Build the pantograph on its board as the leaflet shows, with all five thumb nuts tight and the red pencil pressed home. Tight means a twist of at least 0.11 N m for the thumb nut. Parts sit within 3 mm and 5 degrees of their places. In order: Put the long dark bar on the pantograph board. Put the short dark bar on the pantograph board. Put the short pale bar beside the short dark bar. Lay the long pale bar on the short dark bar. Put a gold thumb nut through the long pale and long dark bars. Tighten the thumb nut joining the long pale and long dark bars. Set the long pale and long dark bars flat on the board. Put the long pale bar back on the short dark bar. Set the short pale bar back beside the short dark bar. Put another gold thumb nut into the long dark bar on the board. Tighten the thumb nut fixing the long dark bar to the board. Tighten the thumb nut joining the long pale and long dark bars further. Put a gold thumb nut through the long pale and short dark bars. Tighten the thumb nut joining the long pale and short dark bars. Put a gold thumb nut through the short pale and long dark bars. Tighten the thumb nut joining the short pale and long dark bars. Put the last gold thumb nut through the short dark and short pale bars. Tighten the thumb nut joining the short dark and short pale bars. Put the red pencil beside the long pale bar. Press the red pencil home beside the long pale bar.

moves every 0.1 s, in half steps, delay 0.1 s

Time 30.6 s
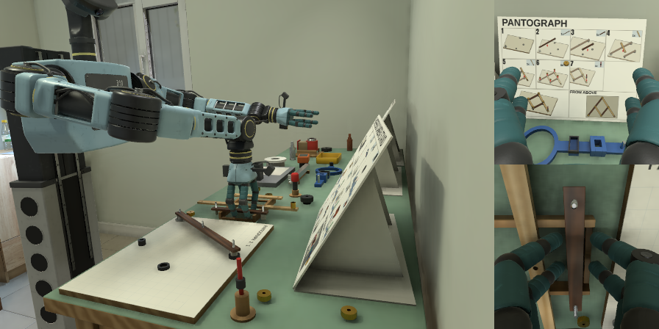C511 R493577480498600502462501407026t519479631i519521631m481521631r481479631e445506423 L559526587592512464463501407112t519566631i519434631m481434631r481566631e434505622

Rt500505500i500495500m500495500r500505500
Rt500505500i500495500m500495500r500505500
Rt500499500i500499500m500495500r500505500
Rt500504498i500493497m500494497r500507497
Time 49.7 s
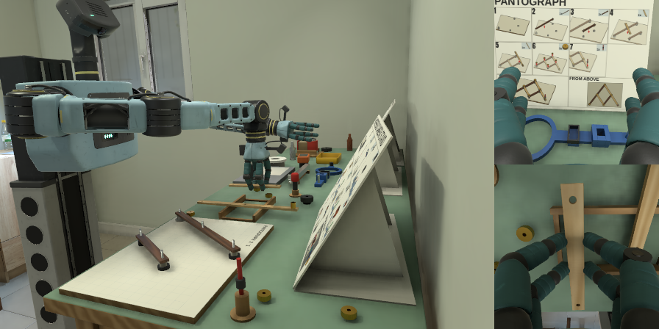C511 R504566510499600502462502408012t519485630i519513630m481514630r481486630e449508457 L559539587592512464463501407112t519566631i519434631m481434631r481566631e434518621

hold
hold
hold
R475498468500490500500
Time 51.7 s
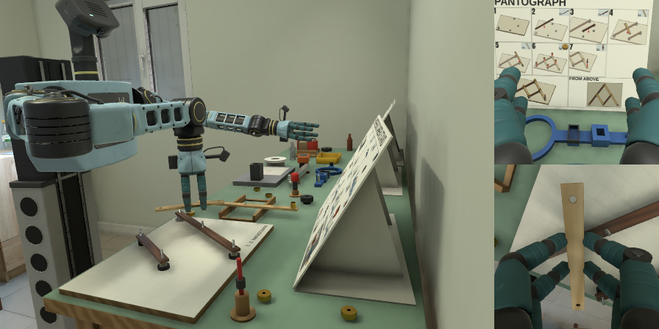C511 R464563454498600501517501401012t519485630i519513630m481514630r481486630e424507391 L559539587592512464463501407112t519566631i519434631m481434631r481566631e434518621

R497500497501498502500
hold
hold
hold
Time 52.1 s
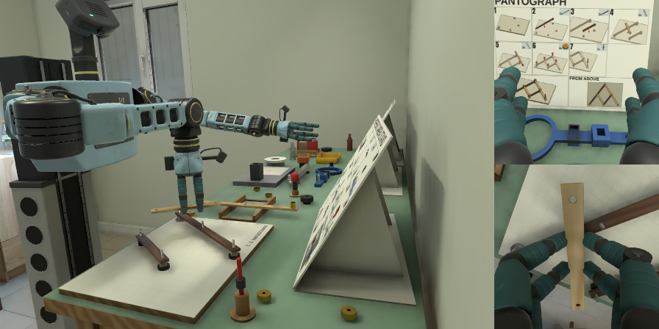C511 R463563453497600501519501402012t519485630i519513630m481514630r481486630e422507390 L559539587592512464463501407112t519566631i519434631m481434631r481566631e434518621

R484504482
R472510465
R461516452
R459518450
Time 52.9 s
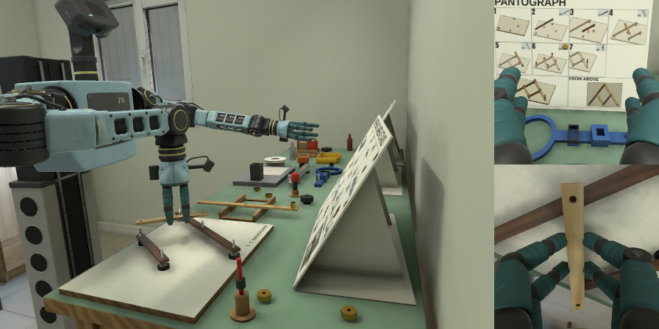C511 R456567444497600501519501402012t519485630i519513630m481514630r481486630e412508383 L559539587592512464463501407112t519566631i519434631m481434631r481566631e434518621

R496506495
hold
hold
hold
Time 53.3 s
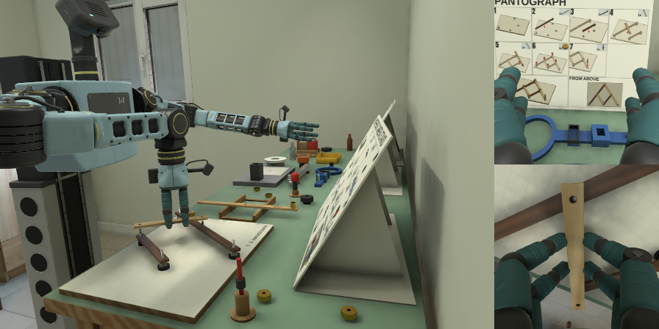C511 R456568443497600500519501402012t519485630i519513630m481514630r481486630e411508383 L559539587592512464463501407112t519566631i519434631m481434631r481566631e434518621

hold
hold
R500500500
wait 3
R499500498
hold
R499502496
hold
R497502497
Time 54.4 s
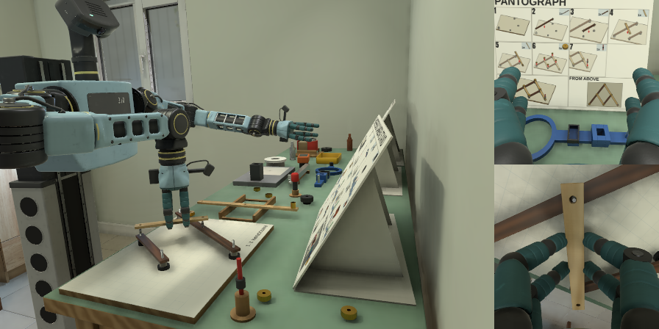C511 R456569443497600500519501402012t519485630i519513630m481514630r481486630e411509383 L559539587592512464463501407112t519566631i519434631m481434631r481566631e434518621

Ri500475487
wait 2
R497500499
R497502499
hold
R497504499
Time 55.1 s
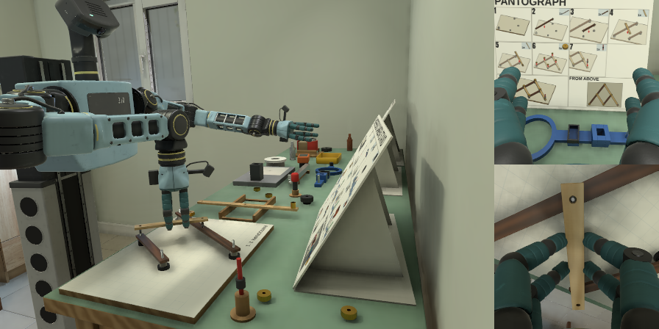C511 R456569443497600500519501402012t519485630i519513630m481514630r481486630e411509383 L559539587592512464463501407112t519566631i519434631m481434631r481566631e434518621

R497504499
R497506499
R499506498
R499506498
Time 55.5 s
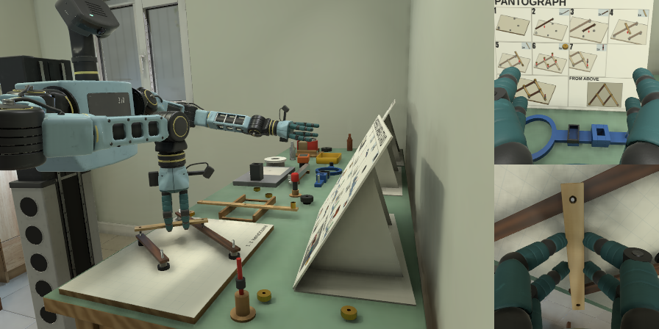C511 R456570442497600500519501402012t519485630i519513630m481514630r481486630e411509383 L559539587592512464463501407112t519566631i519434631m481434631r481566631e434518621

R499506498
R498506501
hold
hold
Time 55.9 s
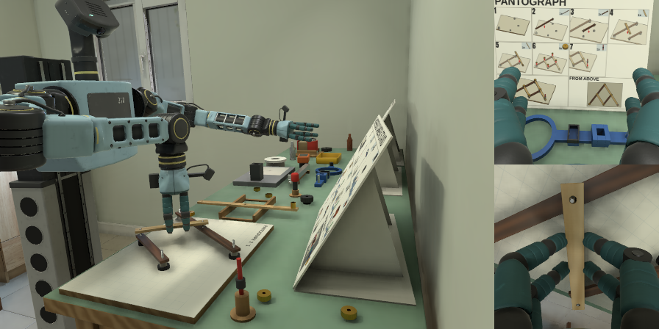C511 R456571442497600500519501402012t519485630i519513630m481514630r481486630e411509383 L559539587592512464463501407112t519566631i519434631m481434631r481566631e434518621

R497500499
hold
hold
R497502499
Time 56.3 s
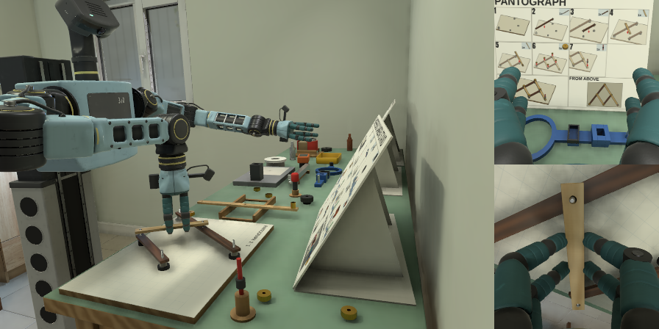C511 R456571442497600500519501402012t519485630i519513630m481514630r481486630e411509383 L559539587592512464463501407112t519566631i519434631m481434631r481566631e434518621

R497504499
R497508499
R497508499
R497508499
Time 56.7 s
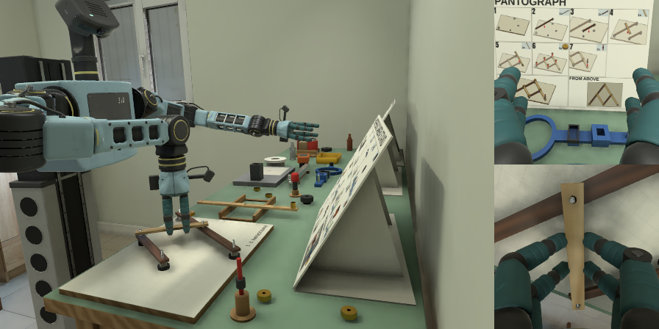C511 R456572442497600500519501402012t519485630i519513630m481514630r481486630e411510383 L559539587592512464463501407112t519566631i519434631m481434631r481566631e434518621

R497508499
hold
hold
hold
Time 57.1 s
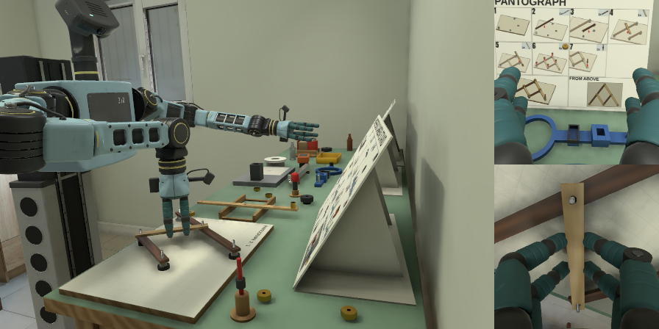C511 R456573442497600500519501402012t519484630i519513630m481514630r481486630e411510383 L559539587592512464463501407112t519566631i519434631m481434631r481566631e434518621

R497500499t500508497i500487495m500486494r500514494
Rt500499500i500499500m500499500r500499500
Rt500498500i500502500m500502500r500498500
Rt500496500i500504500m500504500r500496500
R497500499
hold
Ri500505500m500503500r500497500
Rt500499501m500503500
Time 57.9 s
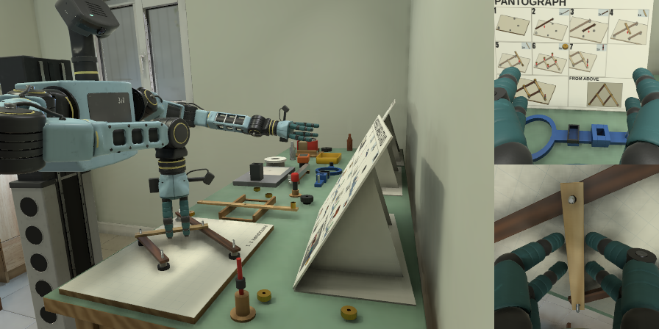C511 R456573442497600500519501402021t519480630i519517631m481518630r481481630e411510383 L559539587592512464463501407112t519566631i519434631m481434631r481566631e434518621

R497486499i500504500m500503500
R496466499t500499501
R496448501
R498438501t500499500r500499500e501472497
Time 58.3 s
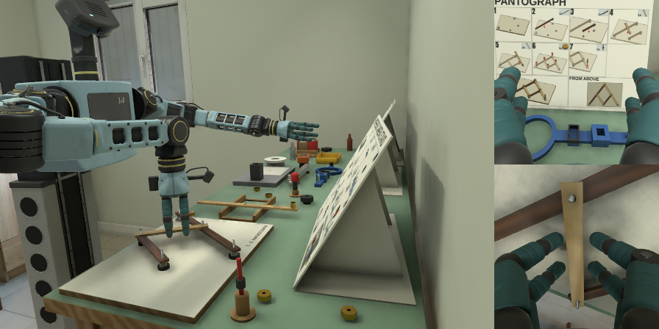C511 R456572442497600500519501402026t519479631i519521631m481521631r481479631e410510383 L559539587592512464463501407112t519566631i519434631m481434631r481566631e434518621

R500448500
R500468500
hold
hold
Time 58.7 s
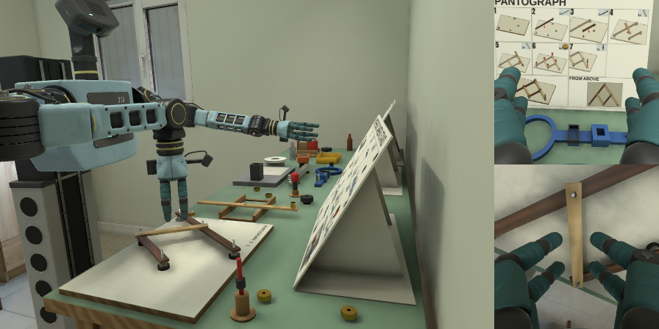C511 R456563442497600500519501402028t519478631i519522631m481521631r481478631e411506383 L559539587592512464463501407112t519566631i519434631m481434631r481566631e434518621

R497498499
hold
R501498504
R516500529500508500500
R531500557500518500500
